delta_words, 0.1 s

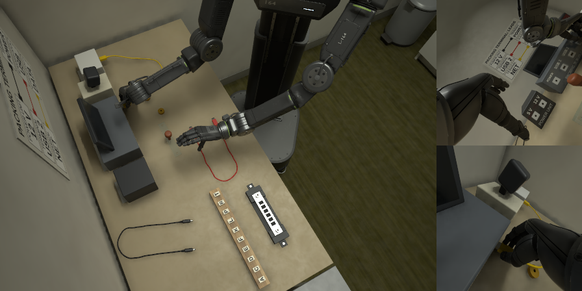R -365 1151 719, -19 98 -11, -50 0 87, 10, tips 12 27 104, 20 50 105, 5 51 104, -9 36 47, -18 35 43. L -93 1059 494, -67 62 -41, 69 73 -1, 81, tips 13 10 103, 18 -89 104, 3 -90 105, -11 -90 102, -24 -88 86. Base. Camera 1198, 1 91 42, 100 -1 0

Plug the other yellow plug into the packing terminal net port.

R left 1 near 1 close 10t505521492i498489496m500492497r500500500l500500500 L right 0t500500500i500500500m500500500 B500500500
